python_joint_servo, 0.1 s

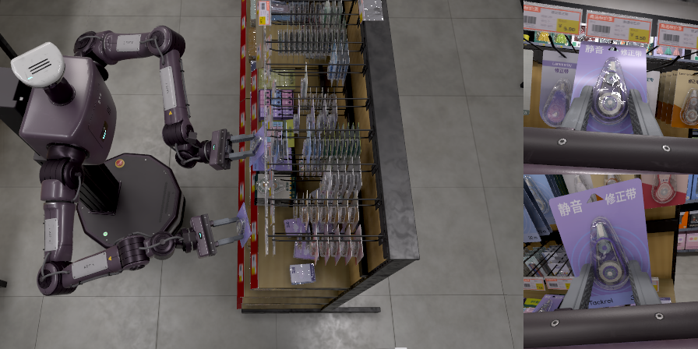R joints 19 78 9 109 -40 -1 94, 613 -357 1216, 92 35 -18, 33 -94 -11, 40. L joints 115 -4 -106 82 -40 -88 146, 633 -126 1278, 91 3 42, 3 -100 1, 40. Torso joints 680. Base. Camera 689 -689 2490, -1 37 -93, 100 8 2
right.servo_j([0.329, 1.355, 0.151, 1.907, -0.700, -0.013, 1.643])
right.gripper.move(0.040)
left.servo_j([2.011, -0.072, -1.856, 1.440, -0.693, -1.530, 2.546])
left.gripper.move(0.040)
torso.move(0.680)
base.move(0.000, 0.000, 0.000)

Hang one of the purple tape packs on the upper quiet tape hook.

right.servo_j([0.329, 1.355, 0.149, 1.908, -0.700, -0.014, 1.643])
right.gripper.move(0.033)
left.servo_j([2.021, -0.081, -1.851, 1.416, -0.692, -1.507, 2.539])
left.gripper.move(0.034)
